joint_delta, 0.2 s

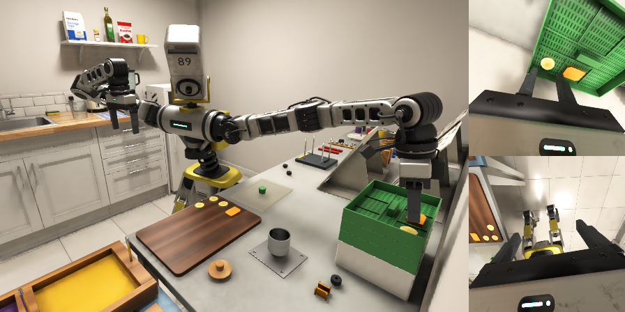R joints 122 37 -78 118 -51 104 -92, 281 -111 262, 0 0 -100, 0 -100 0, 110. L joints -4 107 1 35 -84 93 -145, 230 782 200, 0 19 -98, -100 2 0, 38. Torso joints 351. Base. Camera 809 716 486, -78 -52 -35, -55 83 0

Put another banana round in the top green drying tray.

L642484453597421546591502 B500500500
